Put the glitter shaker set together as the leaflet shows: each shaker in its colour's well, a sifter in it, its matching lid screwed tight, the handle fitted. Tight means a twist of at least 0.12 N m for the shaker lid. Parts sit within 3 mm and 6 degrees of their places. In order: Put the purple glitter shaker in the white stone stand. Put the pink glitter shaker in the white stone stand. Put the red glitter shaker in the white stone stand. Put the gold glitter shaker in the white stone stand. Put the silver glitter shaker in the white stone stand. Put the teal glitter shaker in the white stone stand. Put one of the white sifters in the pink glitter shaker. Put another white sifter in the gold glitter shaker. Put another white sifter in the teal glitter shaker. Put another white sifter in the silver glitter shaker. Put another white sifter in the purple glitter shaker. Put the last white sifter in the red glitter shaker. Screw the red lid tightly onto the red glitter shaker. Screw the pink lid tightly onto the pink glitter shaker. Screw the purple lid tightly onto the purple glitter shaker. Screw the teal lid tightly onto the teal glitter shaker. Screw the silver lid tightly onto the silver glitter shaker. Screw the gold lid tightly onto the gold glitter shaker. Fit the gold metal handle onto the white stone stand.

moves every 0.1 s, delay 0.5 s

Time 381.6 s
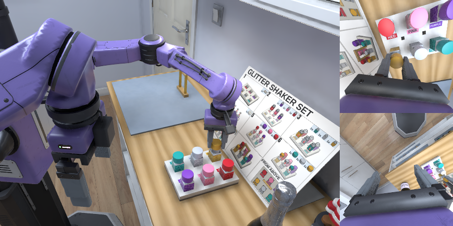C536 R470587318500600500510500600094e411555263 L543644397500600500400500506033e488579459

L500504501500533500500e499495494
L500504500500553500500e502504500
L500503500500566500500e503511507
L501503499500573500500
L501502499500576500500e504518509
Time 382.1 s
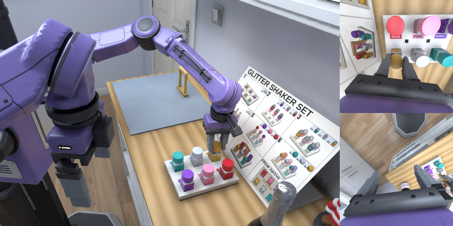C536 R470587318500600500510500600094e411555263 L544647397500600499401500487033e486567454

L501502499500578500500
L501502499500578500500e504521510
L501502499500578500500
L501503499499578500500e503521509
L500503499499578500500
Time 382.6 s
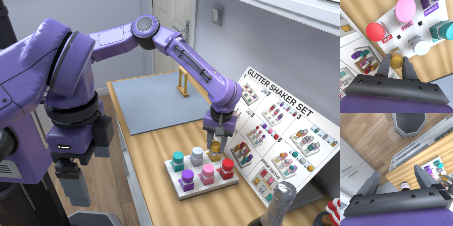C536 R470587318500600500510500600094e411555263 L543647397500600500418500558033e487570455

L500503498499578500500e502522508
L500503498499578500500
L500502499499578500500
L500502499499578500500e501519506
L500502499500578500500
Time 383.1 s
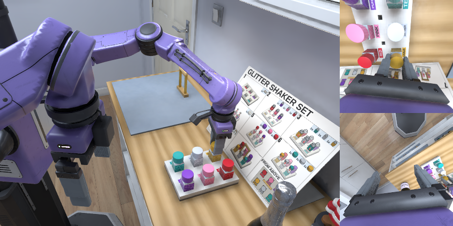C536 R470587318500600500510500600094e411555263 L543647397500600501510499600033e488577458

L500502500500578500500e501521504
L500502500500578501500
L499502501500578501500e501519504
L499502501500578500500
L499502501500578500500e499520503
